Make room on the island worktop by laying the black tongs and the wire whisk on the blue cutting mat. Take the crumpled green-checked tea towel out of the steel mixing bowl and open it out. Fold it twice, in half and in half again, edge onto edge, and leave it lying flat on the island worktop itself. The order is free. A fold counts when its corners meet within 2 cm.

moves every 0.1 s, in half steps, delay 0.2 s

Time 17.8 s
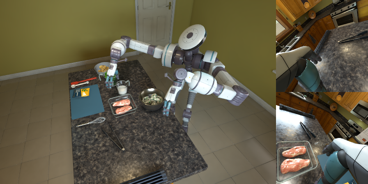C541 R436740565500600500455500410119t521486652i530630654m506630655e457709700 L546735479500600501545499589119t522514652i530370654m506370654e666718487

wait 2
R498502500 L500500500
R496502500500502498500
R494504502498504496500
R492504502498506496500
R488508502498506494500e498518502
R486506502496508492500e498518500
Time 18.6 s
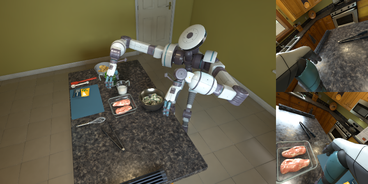C541 R435741565502600499454500411119t521486652i530630654m506630655e457711700 L546735479500600501545499589119t522514652i530370654m506370654e666718487

R486508502496508490500e498524502
R486510500496510490500e496530498
R484514500496510490500e496534498
R484516498496512488500e496534498
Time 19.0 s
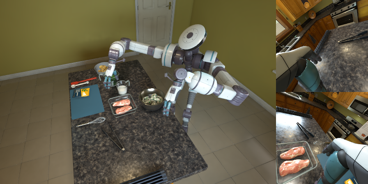C541 R432743565509600496448501415119t521486652i530630654m506630655e456716700 L546735479500600501545499589119t522514652i530370654m506370654e666718487

R484518496496512486500e494536494
R484520492496512486500
R484520488496512484500e492544486
R488522484496512484500e492542480
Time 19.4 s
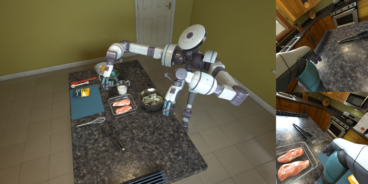C541 R429746564518598491441503419119t521486652i530630654m506630655e455725699 L546735479500600501545499589119t522514652i530370654m506370654e666718487

R490522480494512484500e494544480
R494526474496512482500e492548472
R494522468496512480500e490544462
R498522462496512480500e490544458
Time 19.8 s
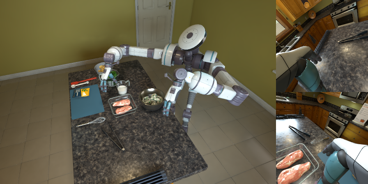C541 R428750561528595486436508424119t521486652i530630654m506630655e454734694 L546735479500600501545499589119t522514652i530370654m506370654e667718487

R502522458498510482500e492544458
R506520452498510482500e492540452
R510518446498508482500e490534442
R514516440500508482500e490530438
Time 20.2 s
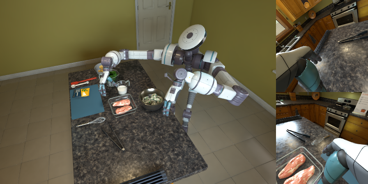C541 R428755551541589481431517429119t521486652i530630654m506630655e452743684 L546735479500600501545500589119t522514652i530370654m506370654e666718487

R518510436500508484500e492528436
R522506430500506484500e494524434
R528502428500506484500e494516428
R530498426502504486500e494510424
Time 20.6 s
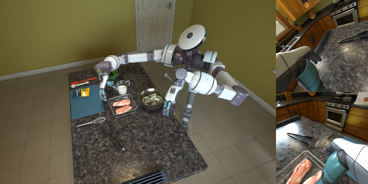C541 R431757539550584479430525433119t521486652i530630654m506630655e450749670 L546735479500600501545499589119t522514652i530370654m506370654e666718487

R532496422504504490500e496506422
R534496420504504492500e498502420
R534494418504502496500e500494418
R532496418506502498500e502488416
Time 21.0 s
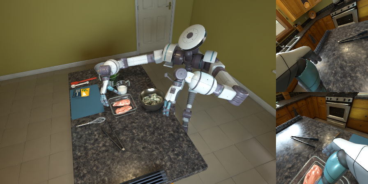C541 R439756521558579480431534436119t521486652i530630654m506630655e449750653 L546735479500600501545499589119t522514652i530370654m506370654e666718487

R528498414506502504500e504484414
R524502412506500508500e506478414
R522504414506498512500e510478414
R518504416508500518500e514474416
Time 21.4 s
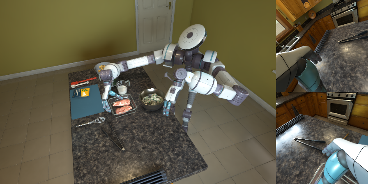C541 R444756506558580483431536437119t521486652i530630654m506630655e450747635 L546735479500600501545499589119t522514652i530370654m506370654e666718487

R514504418508500522500e516468416
R510500420506498524500e516460422
R506498426506498526500e518460428
R504494432506498528500e520460432
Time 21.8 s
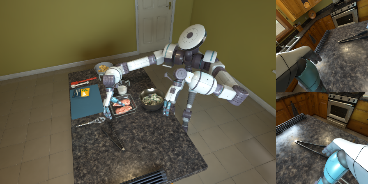C541 R447757488548587488428532439119t521486652i530630654m506630655e453740617 L546735479500600501545499589119t522514652i530370654m506370654e666718487

R504488436506498528500e522458436
R502484442506498528500e524462442
R500480450504500526500e522462448
R500478456504500526500e522464452
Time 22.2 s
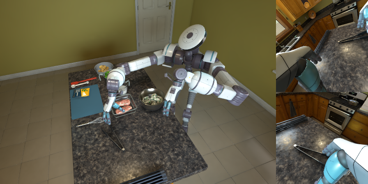C541 R447754473529595495424520439119t521486652i530630654m506630655e458732603 L546735479500600501545499589119t522514652i530370654m506370654e666718487

R498478460504500524500e520460462
R498476464504500522500
R496476472504500520500
R498476476502500518500
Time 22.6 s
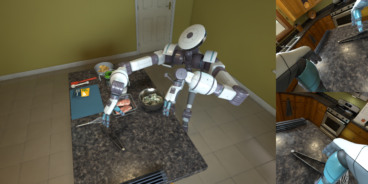C541 R446751465515599498421511439119t521486652i530630654m506630655e462724594 L546735479500600501545499589119t522514652i530370654m506370654e666718487

R498480480502500514500e514474482
R500484484500500512500
R500486488500500510500
R498492494
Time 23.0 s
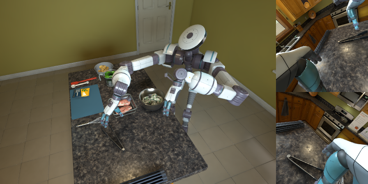C541 R445745460503600500420502440119t521486652i530630654m506630655e465719589 L546735479500600501545499589119t522514652i530370654m506370654e666718487

hold
R500500500
hold
hold
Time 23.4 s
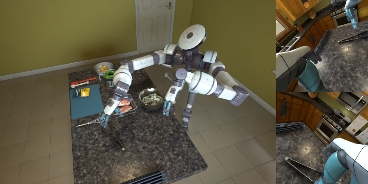C541 R445744459501600500420500440119t521486652i530630654m506630655e466718588 L546735479500600501545499589119t522514652i530370654m506370654e666718487

hold
R500514492t500503501i500497501m500497500
R500528484500500502500t500506501i500494501m500493500
R502548474t500509501i500491501m500490500
R502558468t500510500i500490500m500490500
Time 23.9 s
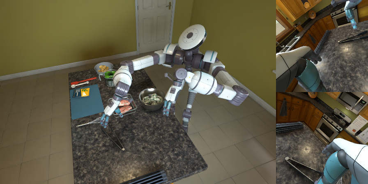C541 R445747458500600500420500440117t521489653i530626655m506627654e467719587 L546735479500600501545500589119t522514652i530370654m506370654e666718487

R502572464t500510500i500490500m500490500e518526472
R502576464500498500500t500510500i500490500m500490500e518526476
R502572474t500511500i500490500m500489500e514530478
R500568486t500506500i500496500m500495500e506528490
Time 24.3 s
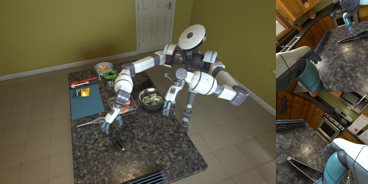C541 R445761451500600500421500439091t522502653i530613655m506614654e470725581 L546735479500600501545499589119t522514652i530370654m506370654e666718487

R500550492t500505500i500496500m500495500e502524496
R498536498t500503500i500499500m500499500e500520500
R500518500t500514500i500491500m500495500e498510502
Rt500501500i500499500m500498500
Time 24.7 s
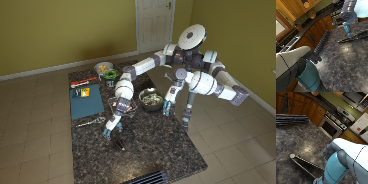C541 R445772448500600500421500439075t522511653i530606655m506607654e472730580 L546735479500600501545499589119t522514652i530370654m506370654e666718487

Rt500506500i500496500m500497500
Rt500495500i500502500m499500500
R500504500m499500500
R500518500m500501500
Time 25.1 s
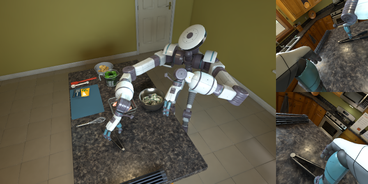C541 R445773448500600500421500439068t522515653i530603655m505604655e471730580 L546735479500600501545499589119t522514652i530370654m506370654e666718487

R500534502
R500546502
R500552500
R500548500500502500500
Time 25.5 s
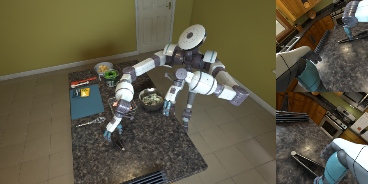C541 R445779449500600500421500439072t522512653i530604655m506605654e471733581 L546735479500600501545499589119t522514652i530370654m506370654e666718487

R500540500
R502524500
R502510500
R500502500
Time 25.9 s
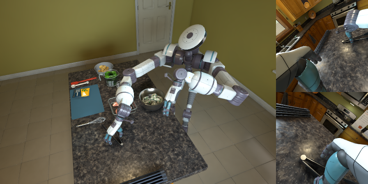C541 R445787449500600500420500440072t522512653i530604655m506605654e471738581 L546735479500600501545499589119t522514652i530370654m506370654e666718487

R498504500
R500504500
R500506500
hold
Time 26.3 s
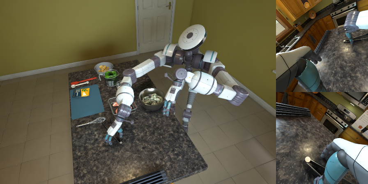C541 R445787449500600500420500440072t522512653i530604655m506605654e471738581 L546735479500600501545499589119t522514652i530370654m506370654e666718487

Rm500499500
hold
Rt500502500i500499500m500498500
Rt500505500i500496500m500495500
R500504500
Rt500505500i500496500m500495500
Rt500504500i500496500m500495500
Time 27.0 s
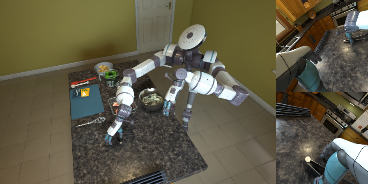C541 R445787449500600500420500440066t522514653i530602655m506600654e471738581 L546735479500600501545499589119t522514652i530370654m506370654e666718487

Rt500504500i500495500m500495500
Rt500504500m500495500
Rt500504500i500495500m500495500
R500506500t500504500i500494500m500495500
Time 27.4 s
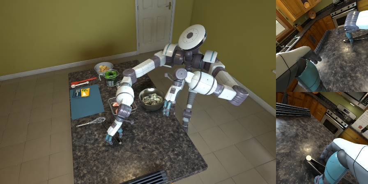C541 R445787449500600500420500440058t522517653i530598655m506594654e471738581 L546735479500600501545499589119t522514652i530370654m506370654e666718487

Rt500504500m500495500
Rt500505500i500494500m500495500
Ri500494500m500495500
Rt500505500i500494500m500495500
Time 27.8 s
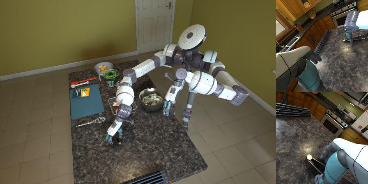C541 R445787449500600500420500440049t522521653i529593655m506587654e471738581 L546735479500600501545499589119t522514652i530370654m506370654e666718487

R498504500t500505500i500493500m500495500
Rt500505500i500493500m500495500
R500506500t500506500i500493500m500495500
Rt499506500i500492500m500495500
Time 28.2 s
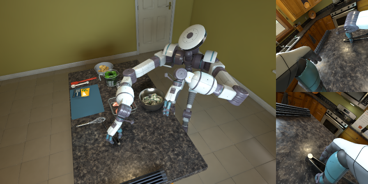C541 R445787449500600500420500440039t522525654i529587655m506582654e471738581 L546735479500600501545499589119t522514652i530370654m506370654e666718487

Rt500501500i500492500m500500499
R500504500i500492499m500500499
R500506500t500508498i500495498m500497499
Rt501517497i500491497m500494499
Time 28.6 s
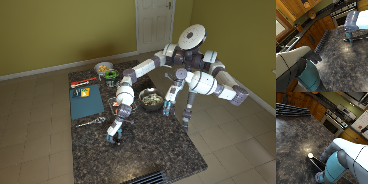C541 R445787449500600500420499440035t522525654i529580656m506581654e471738581 L546735479500600501545499589119t522514652i530370654m506370654e666718487

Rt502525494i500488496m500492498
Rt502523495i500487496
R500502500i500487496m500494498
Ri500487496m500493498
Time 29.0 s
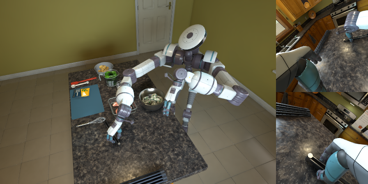C541 R445787449500600500420500440017t521538652i530575654m506575653e471738581 L546735479500600501545499589119t522514652i530370654m506370654e666718487

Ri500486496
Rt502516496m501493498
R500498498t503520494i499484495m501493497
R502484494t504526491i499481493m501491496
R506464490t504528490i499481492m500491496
